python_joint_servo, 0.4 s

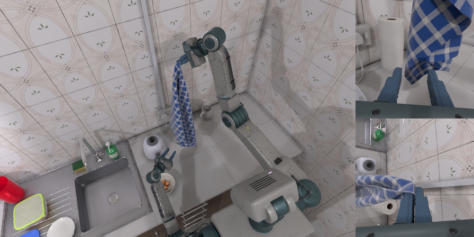R joints 107 -12 53 24 -113 -71, 711 -12 1678, 58 46 -68, 75 3 66, 2. L joints 15 7 101 70 -60 -54, 656 123 1074, 60 -78 -15, -79 -61 -1, 37. Torso joints 857. Camera -10 277 2236, 60 -20 -77, -41 -91 -8
right.servo_j([1.864, -0.208, 0.930, 0.416, -1.970, -1.232])
right.gripper.move(0.002)
left.servo_j([0.261, 0.125, 1.763, 1.214, -1.052, -0.945])
left.gripper.move(0.037)
torso.move(0.857)

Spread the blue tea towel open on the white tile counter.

right.servo_j([1.871, -0.212, 0.920, 0.391, -1.969, -1.021])
right.gripper.move(0.000)
left.servo_j([0.173, 0.091, 1.856, 1.134, -0.932, -0.902])
left.gripper.move(0.040)
